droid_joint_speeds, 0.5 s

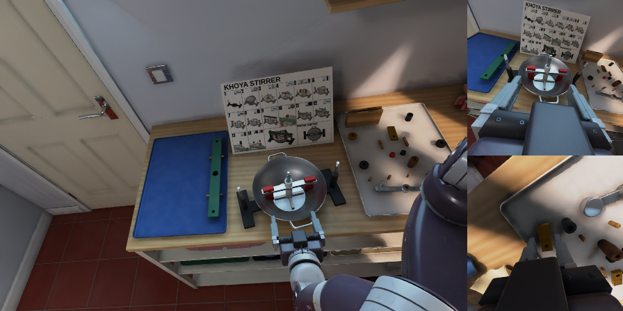R joints 123 55 35 90 25 1 124, -117 -462 39, 1 0 -100, 100 -4 1, 38. L joints -26 13 86 68 -51 -57 11, 380 -131 229, 29 -87 -40, -95 -32 0, 94. Torso joints 913. Base. Camera 338 150 937, 30 -52 -80, -95 -27 -18

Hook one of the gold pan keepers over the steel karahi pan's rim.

[0.00, 0.02, 0.02, -0.04, 0.00, 0.00, 0.00, 0.60, 0.00, 0.00, 0.00, 0.00, 0.00, 0.00, 0.00, 0.00, 0.000, 0.000, 0.000, 0.000]
